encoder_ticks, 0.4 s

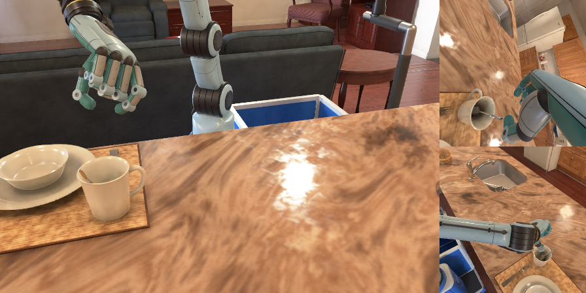R joints -51 18 -8 87 43 61 -113, 590 614 214, 32 38 -86, -76 65 0, 31, tips 19 22 132, 20 88 129, 7 52 88, -12 49 77, -26 47 69. Camera 537 1249 484, -21 -84 -50, -97 25 -2
1466,2248,1952,3039,2534,2738,766,31,19,22,132,20,88,129,7,52,88,-12,49,77,-26,47,69

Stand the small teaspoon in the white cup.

1466,2248,1949,3035,2530,2745,773,30,20,23,128,20,89,129,7,52,89,-12,49,78,-25,47,71
